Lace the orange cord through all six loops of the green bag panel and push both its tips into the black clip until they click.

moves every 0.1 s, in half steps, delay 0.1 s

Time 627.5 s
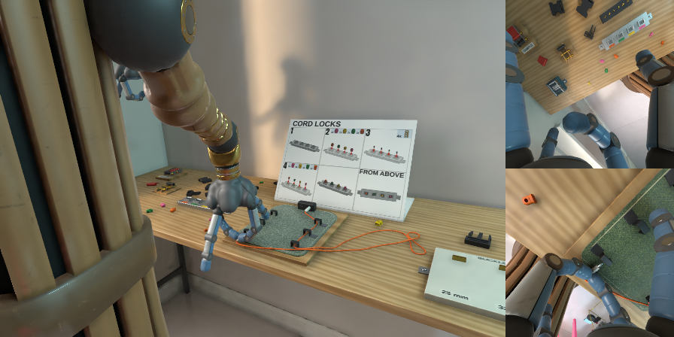C516 R483602436505600507582500442000t500491663i628500671m500509663r371500670e472484339 L400521529500600500594500465195t500610679i644500659m500390679r526500614e384484431

R500500500
R501500503
R503500503
R502500505
R504500506
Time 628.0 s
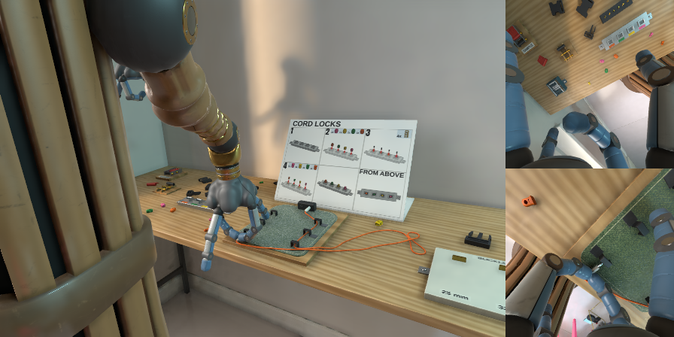C516 R483602437505600507582500442000t500492663i628500671m500509663r371500670e472484339 L400521529500600500594500465195t500610679i644500659m500390679r526500614e384484431

R504500506
R504500506
R505500504
R507500505
R507498505
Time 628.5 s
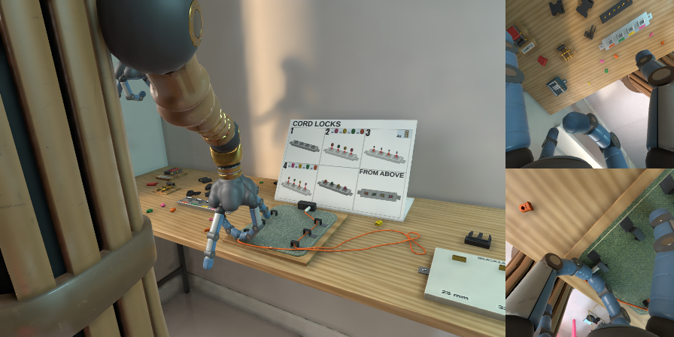C516 R484602439505600507582500442000t500492662i628500671m500509663r371500670e473485341 L400521529500600500594500465195t500610679i644500659m500390679r526500614e384484431

R506498507
R504500506
R503500503499502502500
R504500501
R503500499500500500500
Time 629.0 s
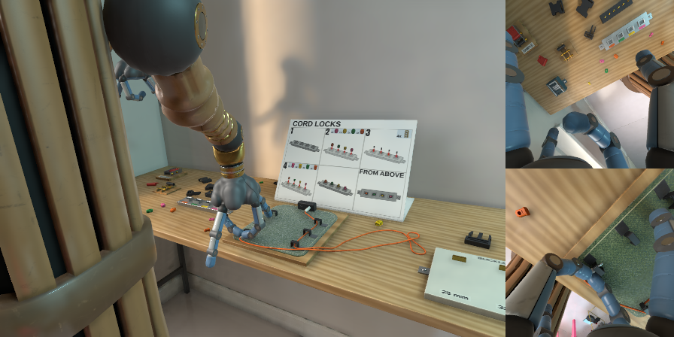C516 R485602440505600506581500442000t500492662i628500671m500509663r371500670e474485343 L400521529500600500594500465195t500610679i644500659m500390679r526500614e384484431

hold
hold
R502500501
R503500503
hold
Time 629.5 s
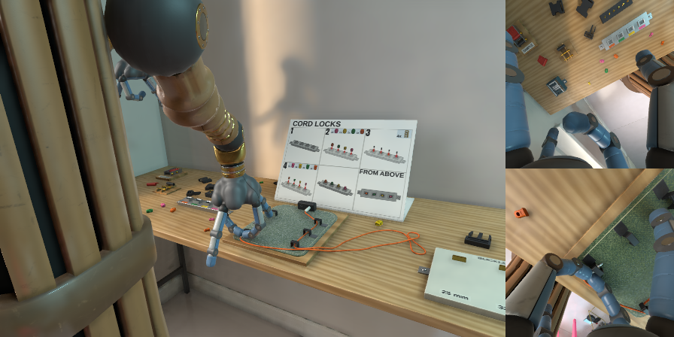C516 R486602441505600506581500442000t500492662i628500671m500509663r371500670e475485344 L400521529500600500594500465195t500610679i644500659m500390679r526500614e384484431

hold
hold
Rt500501499m500499499
Rt500501500m500499500
Rt500499500m500501500
Rt500498500m500502500
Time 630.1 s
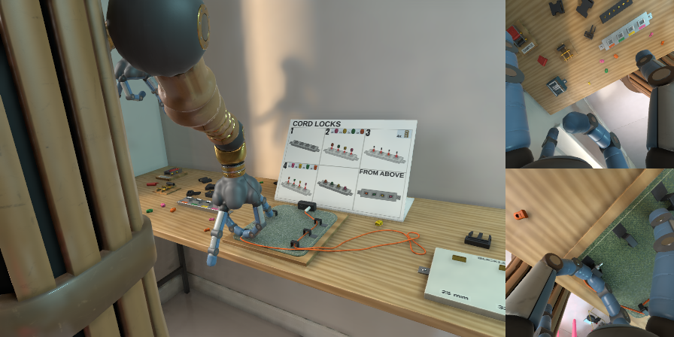C516 R486602441505600506581500442000t500492663i628500671m500509663r371500670e475486344 L400521529500600500594500465195t500610679i644500659m500390679r526500614e384484431

Rt500497500m500503500
Rt500496500m500504500
Rt500495500i507500495m500505500r493500495
Ri512500492r488500492
Ri514500490r487500490
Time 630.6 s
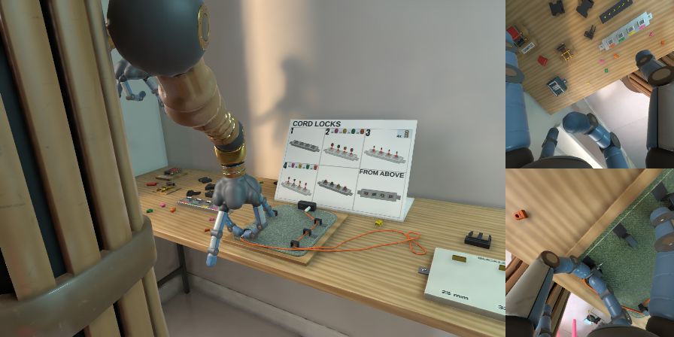C516 R486603441505600506581500442008t500486662i631500668m500514663r368500668e475486344 L400521529500600500594500465195t500610679i644500659m500390679r526500614e384484431

Ri511500492r491500492
Ri507500495r496500496
Ri504500497r497500498
hold
Rr495500496
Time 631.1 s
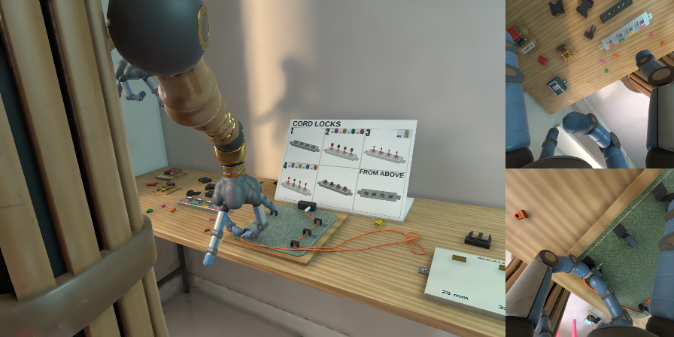C516 R486603441505600506581500442011t500485662i646500658m500515663r359500662e475486344 L400521529500600500594500465195t500610679i644500659m500390679r526500614e384484431

Rr495500496
hold
R500498496
R498498495
R497500492
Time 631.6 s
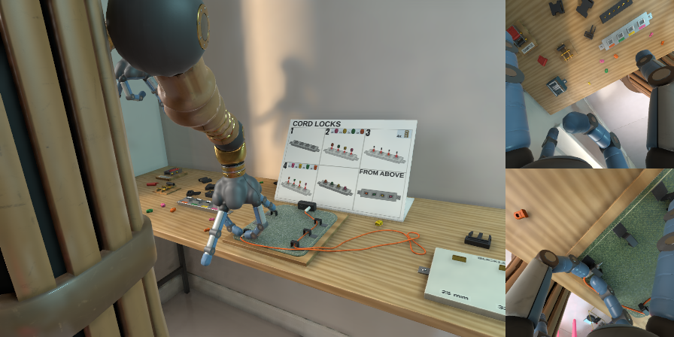C516 R486602441505600506581500442011t500485662i646500658m500515663r354500658e475485344 L400521529500600500594500465195t500610679i644500659m500390679r526500614e384484431

R497500492
R497500492
R497498492
R497498492
R497500492
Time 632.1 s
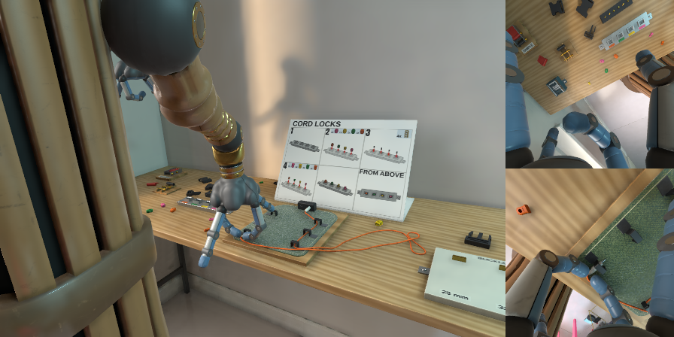C516 R485602439505600506581500442011t500485662i646500658m500515663r354500658e474485342 L400521529500600500594500465195t500610679i644500659m500390679r526500614e384484431

R495500491
R495500491
hold
R500500496
hold
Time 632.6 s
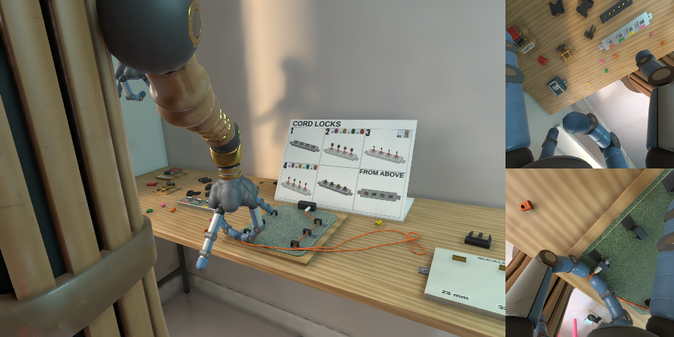C516 R484603438505600506581500442011t500485662i646500658m500515663r354500658e473485341 L400521529500600500594500465195t500610679i644500659m500390679r526500614e384484431

hold
hold
hold
hold
hold
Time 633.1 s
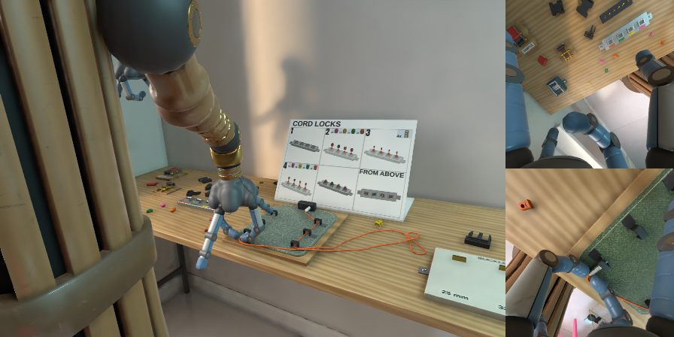C516 R484603438505600506581500442011t500485662i646500658m500515663r354500658e473485341 L400521529500600500594500465195t500610679i644500659m500390679r526500614e384484431

hold
hold
hold
hold
hold
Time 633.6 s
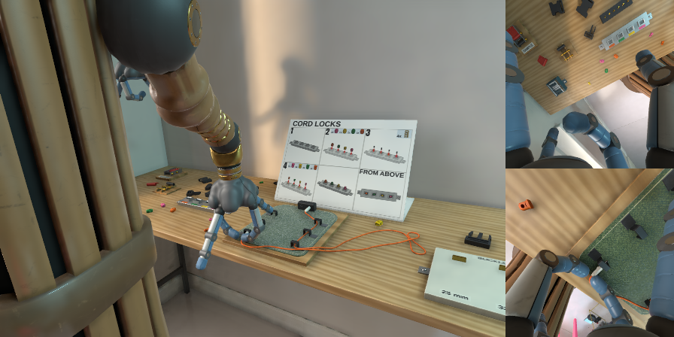C516 R484603438505600506581500442011t500485662i646500658m500515663r354500658e473485341 L400521529500600500594500465195t500610679i644500659m500390679r526500614e384484431

hold
hold
hold
hold
hold
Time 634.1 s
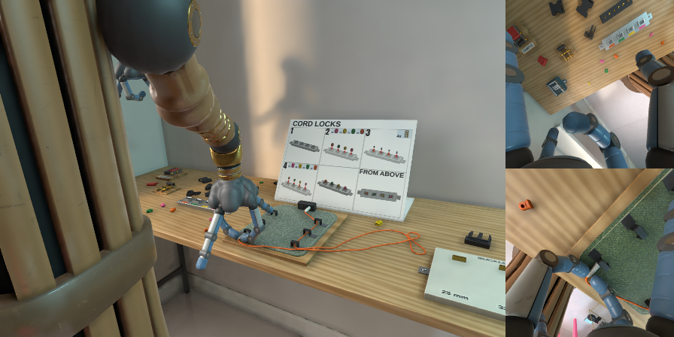C516 R484603438505600506581500442011t500485662i646500658m500515663r354500658e473485341 L400521529500600500594500465195t500610679i644500659m500390679r526500614e384484431

hold
hold
hold
hold
hold
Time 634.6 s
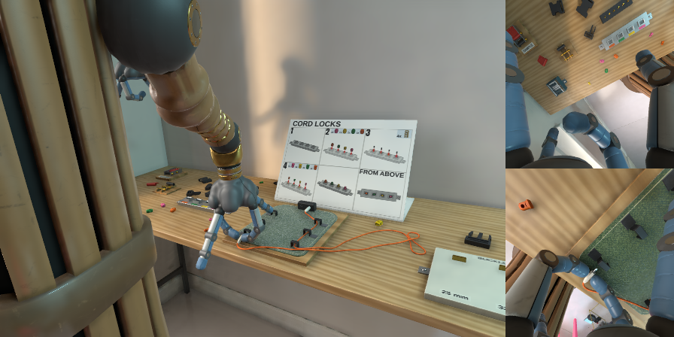C516 R484603438505600506581500442011t500485662i646500658m500515663r354500658e473485341 L400521529500600500594500465195t500610679i644500659m500390679r526500614e384484431

hold
hold
hold
hold
hold
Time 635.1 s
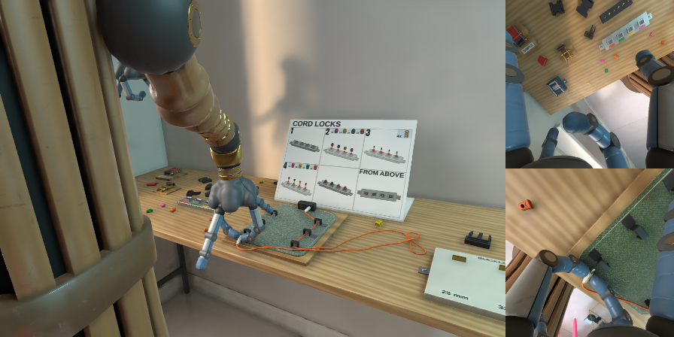C516 R484603438505600506581500442011t500485662i646500658m500515663r354500658e473485341 L400521529500600500594500465195t500610679i644500659m500390679r526500614e384484431

hold
R501498498
R501496498
R501494498
R501494498
R499496497
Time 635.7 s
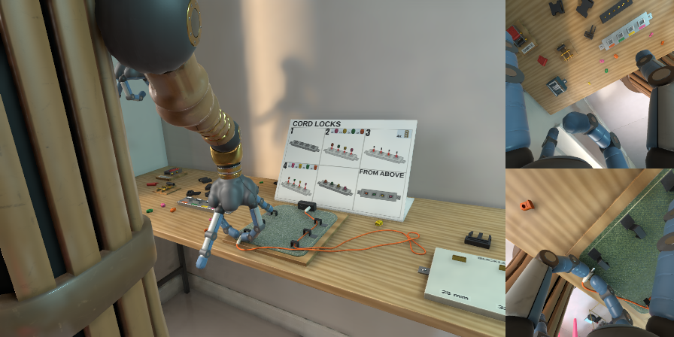C516 R484602438505600506581500442011t500485662i646500658m500515663r354500658e473485341 L400521529500600500594500465195t500610679i644500659m500390679r526500614e384484431

R498498495
R497500492
R499500491
R500502494
R500504496
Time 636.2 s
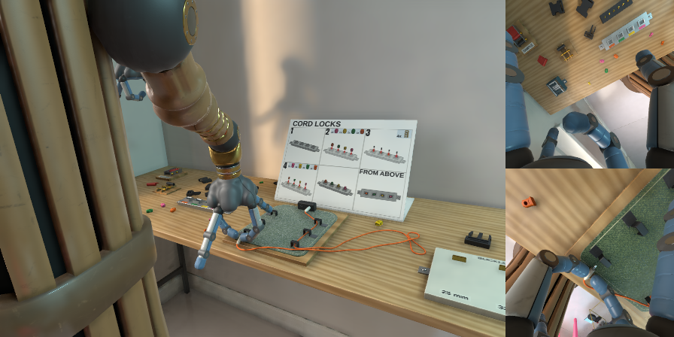C516 R483602436505600506581500442011t500485662i646500658m500515663r354500658e472484340 L400521529500600500594500465195t500610679i644500659m500390679r526500614e384484431

R501504498
R501502498
hold
hold
hold
R501500496500494500500
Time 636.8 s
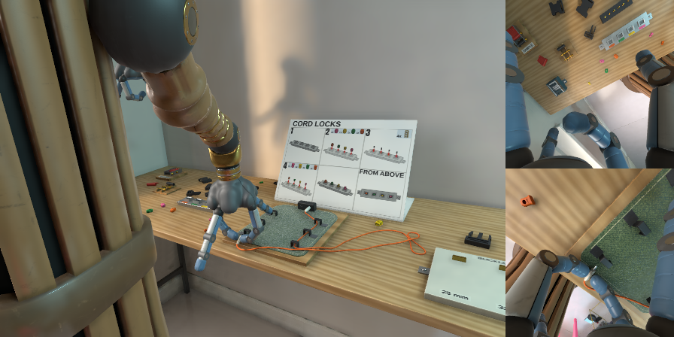C516 R483603436505600506581500442011t500485662i646500658m500515663r354500658e472484340 L400521529500600500594500465195t500610679i644500659m500390679r526500614e384484431

R503502497500490500500
R503502497500492500500
hold
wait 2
Rt500505500m500495500
hold
